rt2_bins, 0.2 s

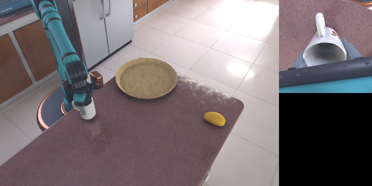R 483 -189 82, 0 1 -100, -51 86 1, 79. Camera 1150 -595 901, -44 55 -71, 79 61 -2

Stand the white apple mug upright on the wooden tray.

0 128 127 148 128 128 128 98
